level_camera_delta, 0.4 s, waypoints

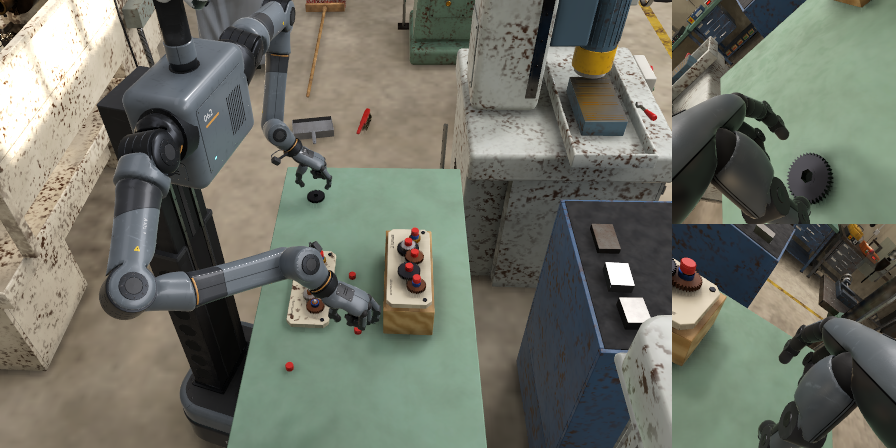R -16 1150 853, 0 100 0, 97 0 -22, 43, tips 17 6 120, 27 87 121, 6 44 75, -13 40 67. L -136 1301 1515, 0 100 0, -100 0 7, 43, tips 17 -6 120, 27 -87 121, 6 -43 75, -13 -40 66. Base. Camera 1358, -4 70 71, 100 5 0

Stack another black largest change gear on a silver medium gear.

R500500500500500500501t500500500i500500500m500500500r500500500 L501534502501465500499t500500500i500500500m500500500r500500500 B500500500
